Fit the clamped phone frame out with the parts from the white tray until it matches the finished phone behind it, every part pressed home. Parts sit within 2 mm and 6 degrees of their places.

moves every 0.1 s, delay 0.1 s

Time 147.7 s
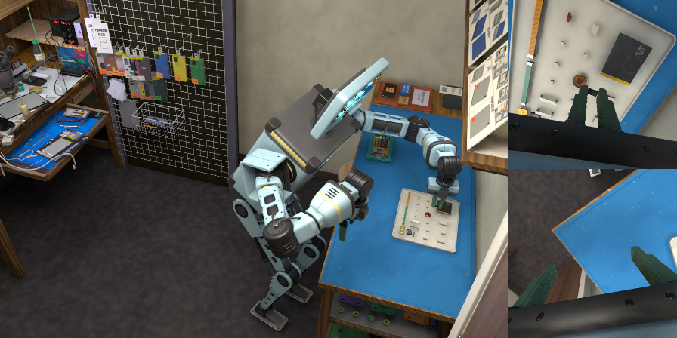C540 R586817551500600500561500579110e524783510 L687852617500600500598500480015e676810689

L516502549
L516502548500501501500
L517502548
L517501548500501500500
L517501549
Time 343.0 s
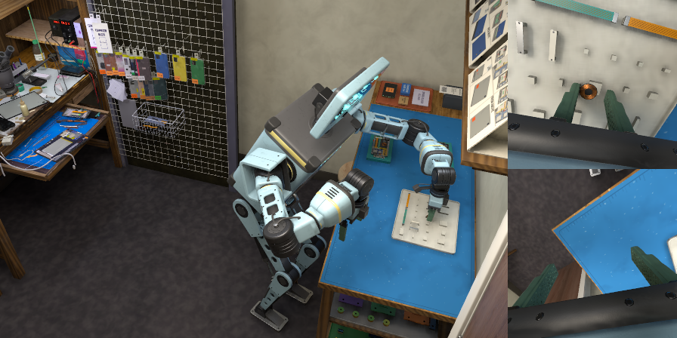C540 R586817551500600500561500579110e524782510 L682863611499600500535500594038e675813688

hold
L500500500500500500497
hold
L500500500500500500497
hold
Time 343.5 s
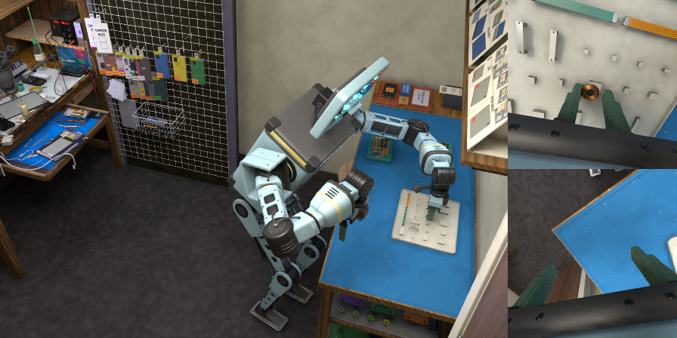C540 R586817551500600500561500579110e524782510 L682863611499600500535500594029e675813688

L500500500500500500497
hold
L500500500500500500497
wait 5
L500496500
L500490500
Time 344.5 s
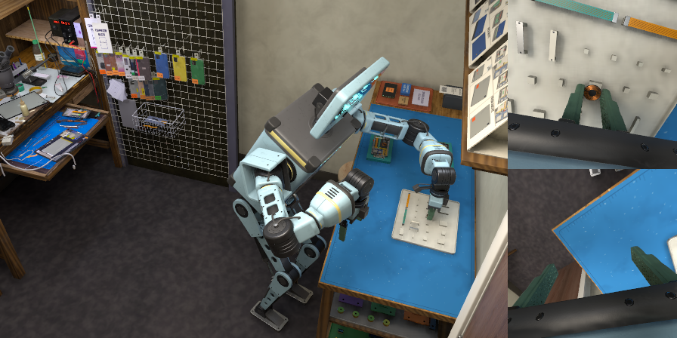C540 R586817551500600500561500579110e524782510 L682862611499600500535500594025e675813688

L500481501
L502475505e502486503
L508479518500499500500
L515487533
L519495543501498500500
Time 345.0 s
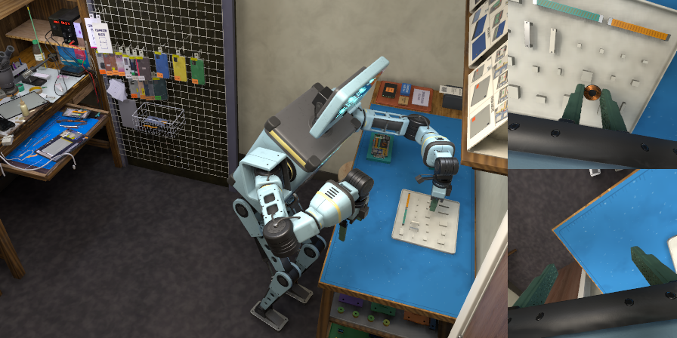C540 R586817550500600500561500579110e524782510 L684853616499600500535500594025e676808691

L522497545500498500500
L521499544500498500500
L520500544500498500500e494493538
L518501543500498500500
L519500544501498500500
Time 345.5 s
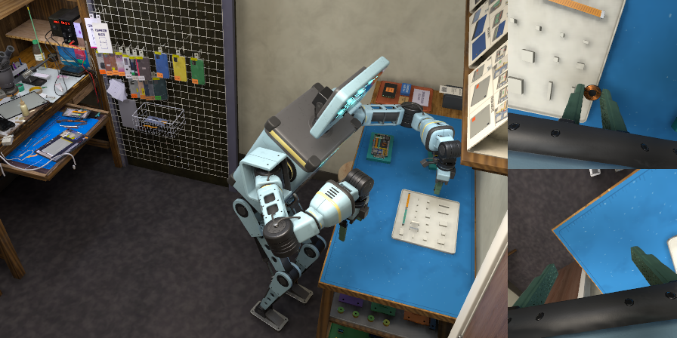C540 R586817551500600500561500579110e524782510 L695852640500600500531500595025e674806712

L520500546501498500500
L520499547500498500500
L520499547500498500500
L521500546500498500500
L521502544500498500500
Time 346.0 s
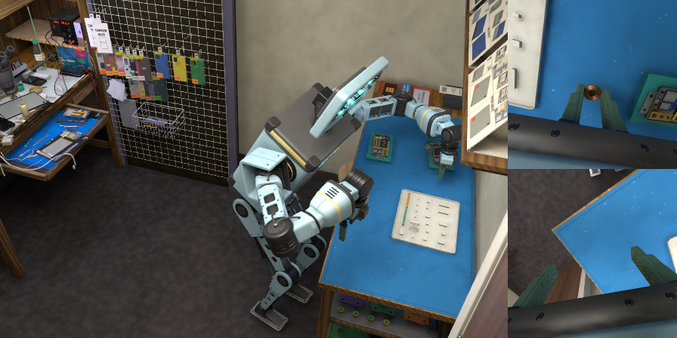C540 R586817551500600500561500579110e524782510 L705851665499600500528500596025e667803730

L521502544501498500500
L520501545501498499500
L520498545500498499500
L519498545500498500500
L517499545500498500500
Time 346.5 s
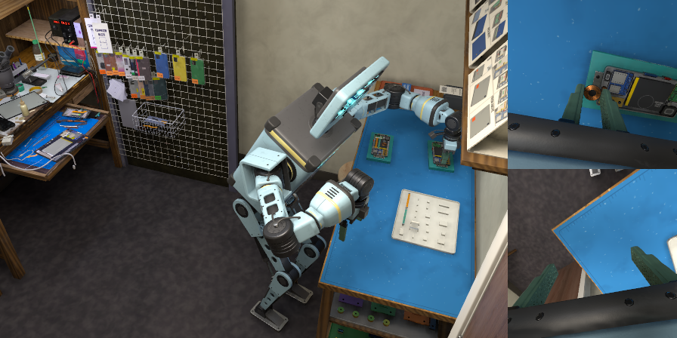C540 R586817551500600500561500579110e524782510 L716851690500600500524500597025e660801741

L517500544
L517501541
L514507533
L509513521
L504512510
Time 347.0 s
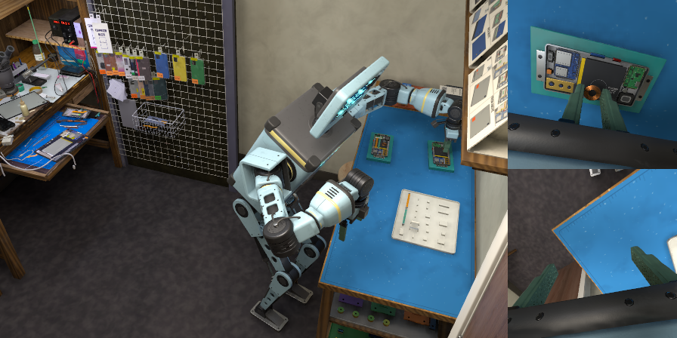C540 R586817551500600500561500579110e524782510 L724853710500600500523500597025e656799747

L501508503
L500505500
L500504500
hold
L500501500
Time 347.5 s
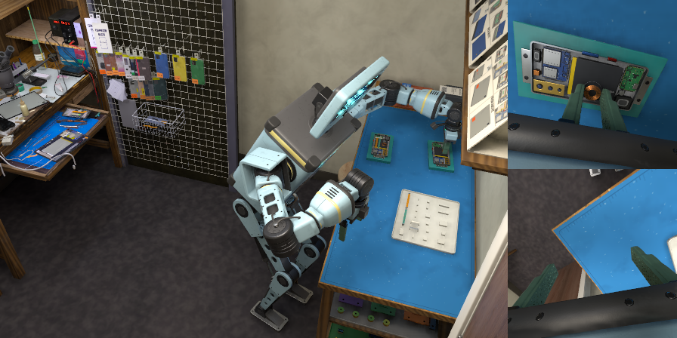C540 R586817551500600500561500579110e524782510 L724857712500600500523500597025e656799747

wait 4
L500501500
L500502499
L500503499
L499503500
L499502500
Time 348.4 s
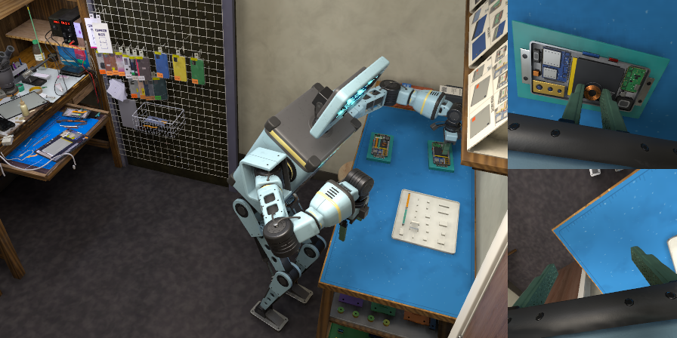C540 R586817551500600500561500579110e524782510 L724858712500600500523500597025e656800747

hold
hold
L500501500
L501501500
L501501501
hold
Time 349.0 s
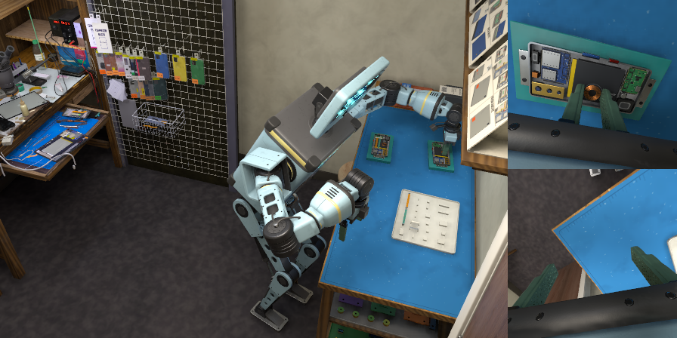C540 R586817551500600500561500579110e524782510 L724859712500600500523500597025e656800747

hold
hold
L500501500500500500508
hold
hold
hold
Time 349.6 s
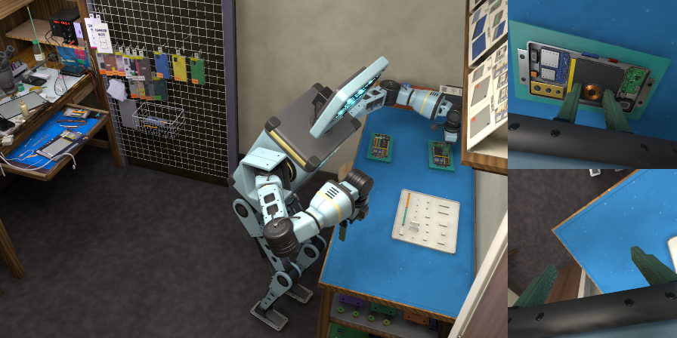C540 R586817551500600500561500579110e524782510 L724859712500600500523500597033e656800747

hold
hold
L500499500
L500497499
L501496499500500500477
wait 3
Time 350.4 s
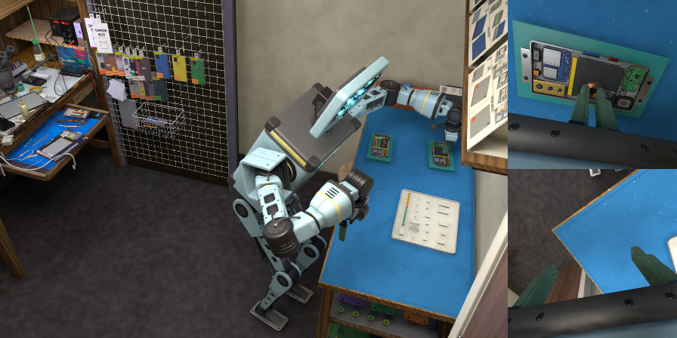C540 R586817551500600500561500579110e524782510 L724858712500600500523500597010e656800747

L500500500500500500490
hold
hold
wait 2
L500501500
L500502500
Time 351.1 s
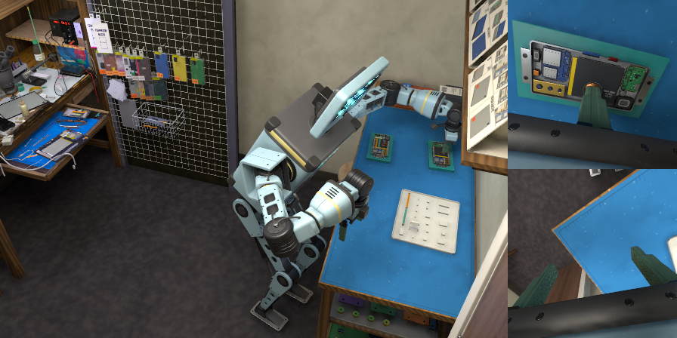C540 R586817551500600500561500579110e524782510 L725858712500600500523500597000e656800747

L500503500
hold
L500502500
hold
L500502500
L500503500
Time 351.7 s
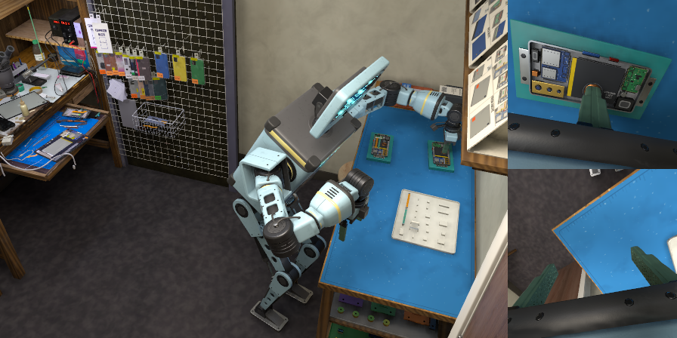C540 R586817551500600500561500579110e524782510 L725859712500600500523500597000e656800747

L500504501
hold
L500505501
L500506501
L501501500500500500500
L500501501
hold
L500501501
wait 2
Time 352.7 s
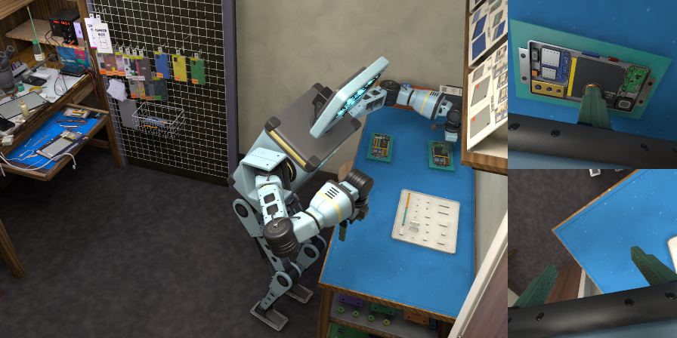C540 R586817551500600500561500579110e524782510 L725859712500600500523500597000e656800747

hold
L500503501
L500505501
L500507501
hold
L500508501
hold
L500509501
L500509501501500501500
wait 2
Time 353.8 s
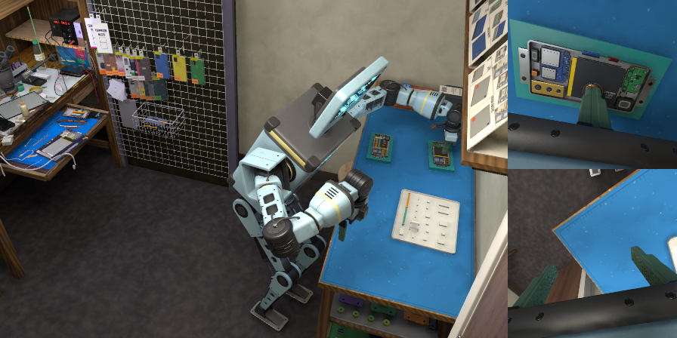C540 R586817550500600500561500579110e524782510 L725859712501600500523500597000e656800747

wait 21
L500508500
L500507500
hold
L499506500
hold
L500506501
hold
L499505502
hold
hold
hold
L500503501
L500500501
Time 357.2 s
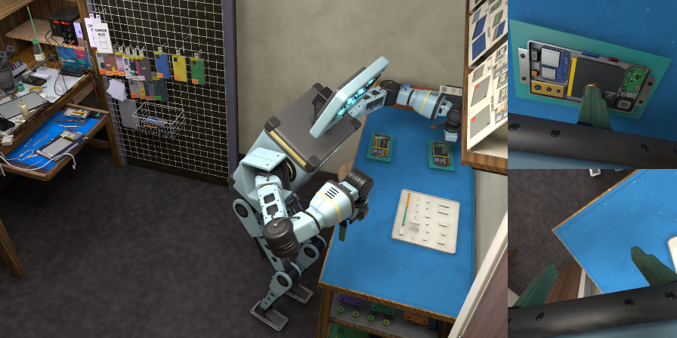C540 R586817551500600500561500579110e524782510 L725859712500600500523500597000e656800747

L500498501
L500497500500500500532
hold
L500499500
hold
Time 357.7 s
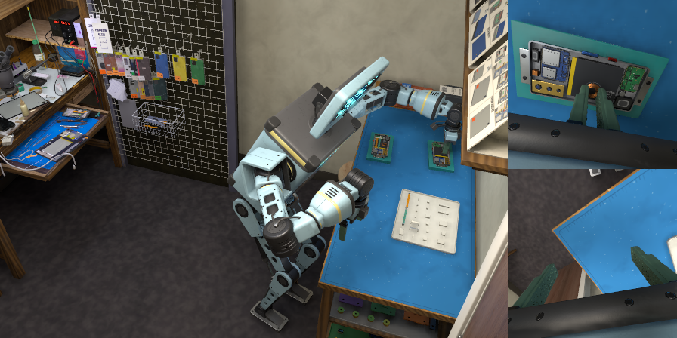C540 R586817551500600500561500579110e524782510 L724858712500600500523500597021e656800747

L500500500
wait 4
L500501499
L500502499
hold
L500501500
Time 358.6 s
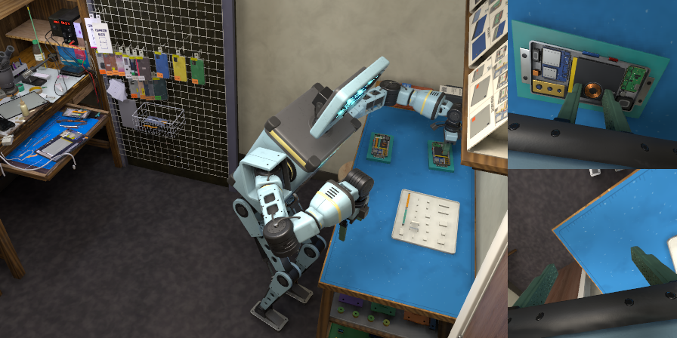C540 R586817551500600500561500579110e524782510 L724858712500600500523500597032e656800747

L500501500
L500502500
hold
L500502499
hold
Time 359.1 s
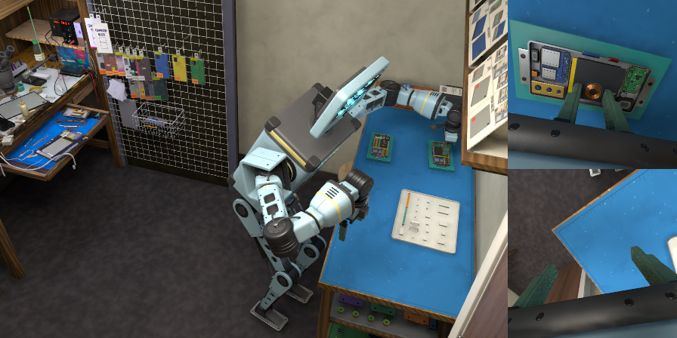C540 R586817551500600500561500579110e524782510 L725859712500600500523500597032e656800747

L500500500
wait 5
L500500500500500500497
L500500500500500499496
hold
L500500500500500500497
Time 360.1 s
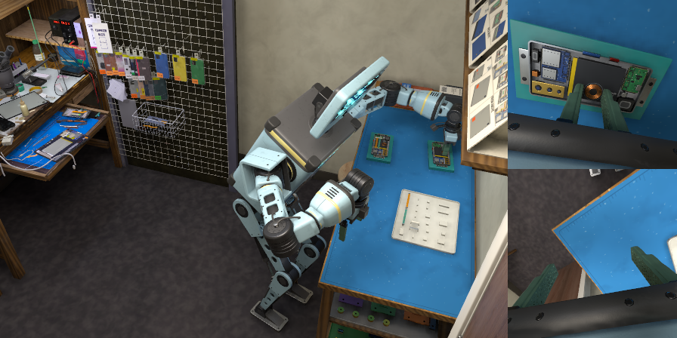C540 R586817551500600500561500579110e524782510 L725859712501600500523500597028e656800747

hold
L500500499500500500497
hold
hold
L500500499500500500496
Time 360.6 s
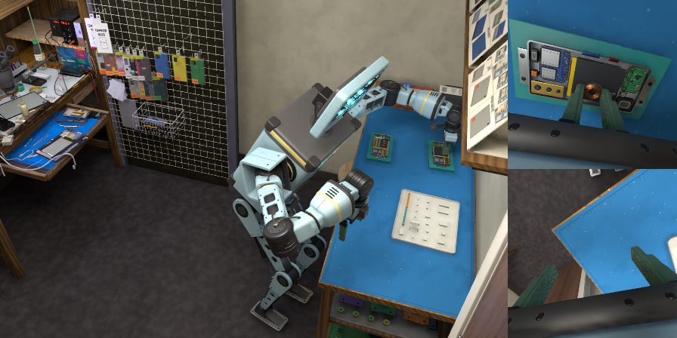C540 R586817551500600500561500579110e524782510 L725859712501600501523499597025e656800747

L500500499500500500509
hold
L500501501500500500497
L500501501500500500497
L500500500500500500497
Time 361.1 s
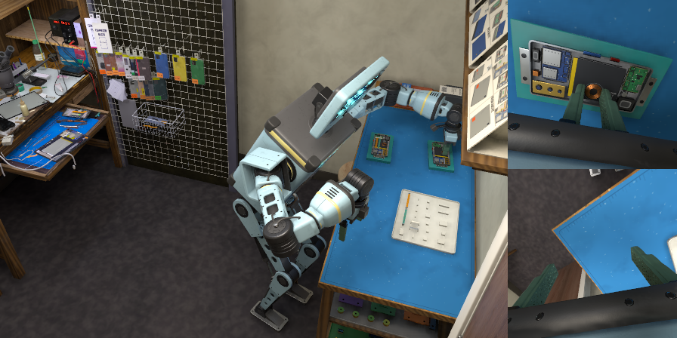C540 R586817551500600500561500579110e524782510 L725858711501600500523499597021e656800747

hold
L500500500500500500497
hold
L500500500500500500497
hold
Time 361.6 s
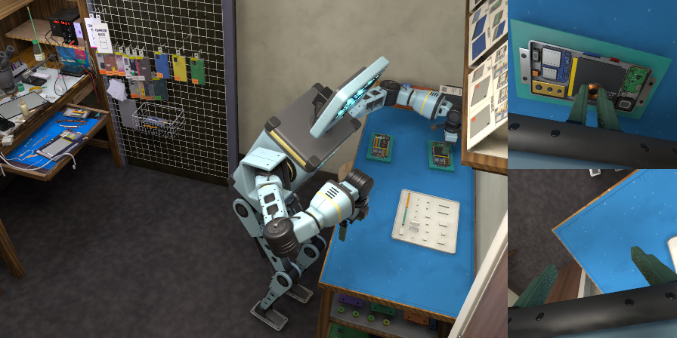C540 R586817551500600500561500579110e524782510 L725858711501600500523499597015e656800747

L500500500500500500497
hold
L500500500500500500497
hold
hold
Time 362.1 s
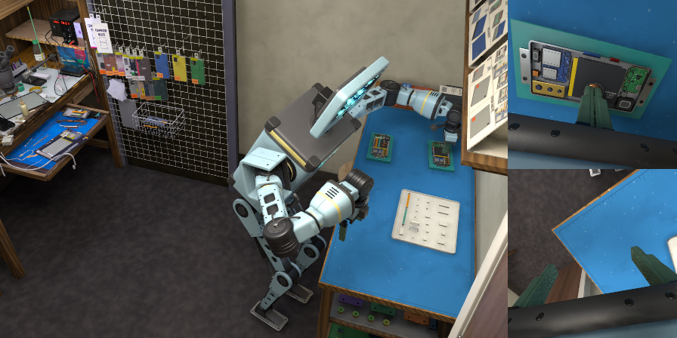C540 R586817551500600500561500579110e524782510 L725858711501600500523499597000e656800747

L500498500
L500495500500500500540
L497495501500500500540
L494498502500500501540
L491500503500500501540
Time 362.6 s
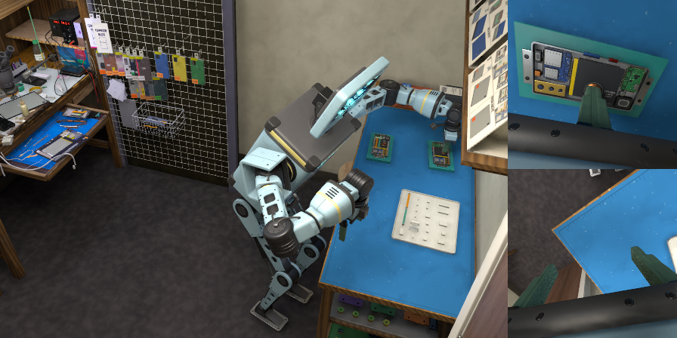C540 R586817551500600500561500579110e524782510 L724857712501600500523499597000e656799747

L490501503500500500540
L491502502500500500540
L493502502500500500540
L496502501500500500540
L499503501500500500529
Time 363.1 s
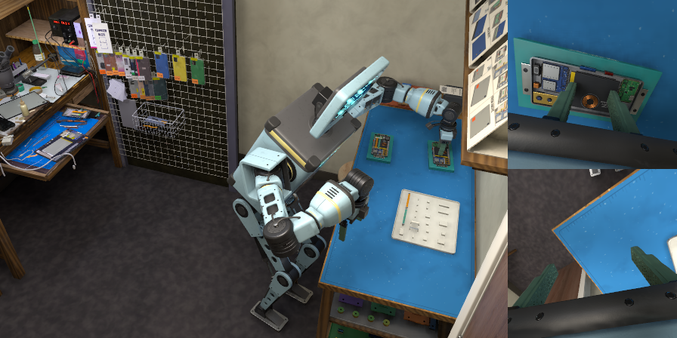C540 R586817551500600500561500579110e524782510 L719858713500600501523499597055e653798751

hold
L500502500
hold
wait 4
L500501501
hold
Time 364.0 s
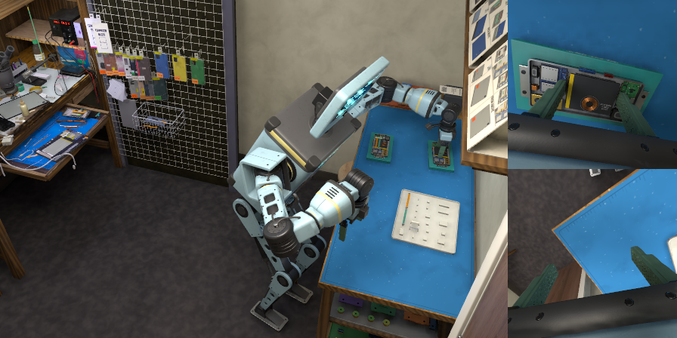C540 R586817551500600500561500579110e524782510 L719859713500600501523499597077e652798751

hold
L500501500
hold
hold
hold
L500500500500500500497
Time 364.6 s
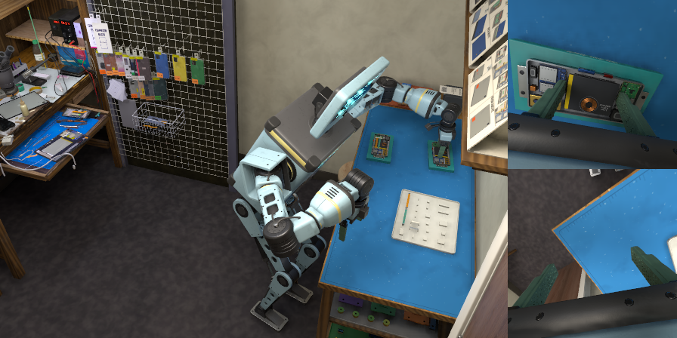C540 R586817551500600500561500579110e524782510 L719859713500600501523499597077e652798751

hold
L500500500500500500497
hold
L500500500500500500497
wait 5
L500499500
hold
hold
L501499500
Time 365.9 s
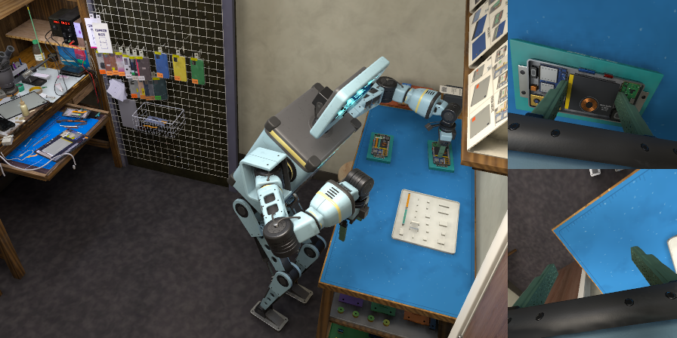C540 R586817551500600500561500579110e524782510 L719859713500600501523499597072e652798751

hold
L500499500
L500498500
L500498500
L500498500
hold
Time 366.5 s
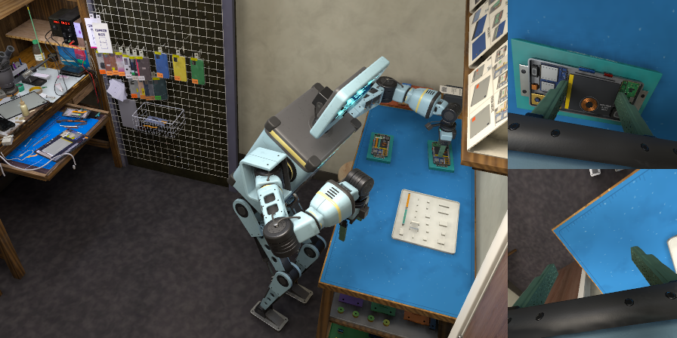C540 R586817551500600500561500579110e524782510 L719858713500600501523499597072e652798751

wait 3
L499501500
L499502499
hold
L501501500
L501502501
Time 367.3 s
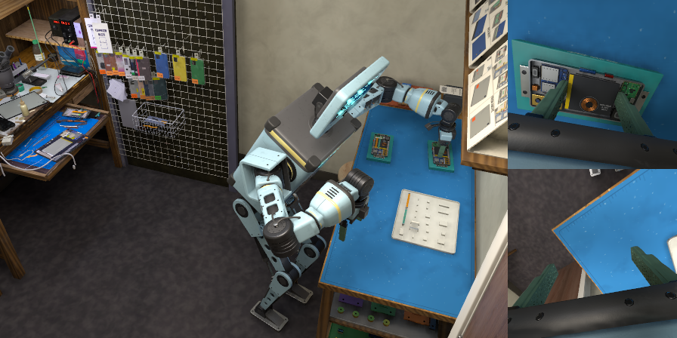C540 R586817551500600500561500579110e524782510 L719859713500600500523499597072e652798751

L500502500
hold
L500501500
hold
L500502500
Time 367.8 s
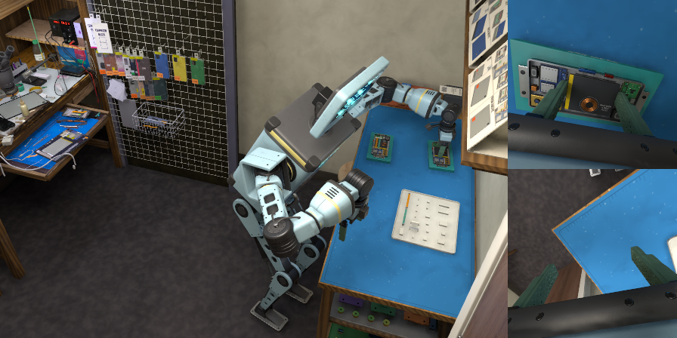C540 R586817551500600500561500579110e524782510 L719859713500600501523499597072e652798751

L499502500
L500500500
hold
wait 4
L500500500500500500505
hold
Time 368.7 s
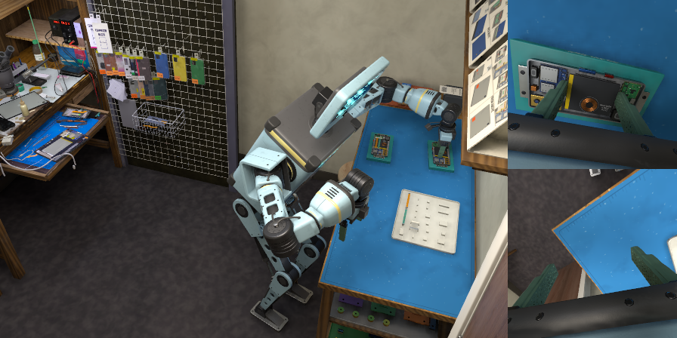C540 R586817551500600500561500579110e524782510 L719859713500600500523499597072e652798751

hold
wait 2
L500499500
L499497500
L499496500
L499496501
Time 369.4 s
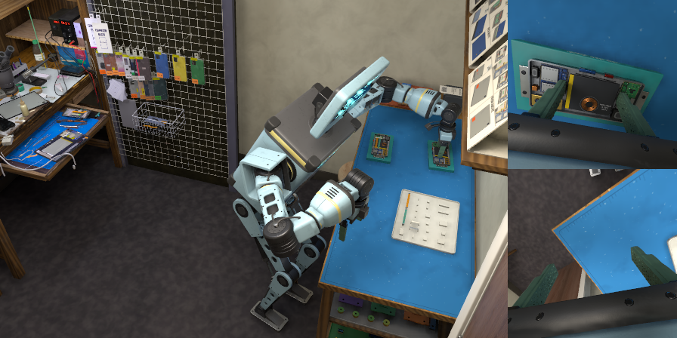C540 R586817551500600500561500579110e524782510 L719858713500600500523499597077e652798751

L499498501
hold
hold
L500500500500500500460
L500500500500500500460
L500500500500500500460
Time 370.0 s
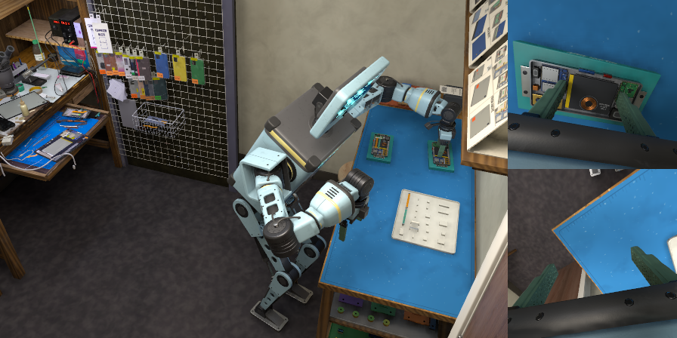C540 R586817551500600500561500579110e524782510 L719858713500600500523499597070e652797751

L500500500500500500471
hold
hold
hold
L500501500
L500502500
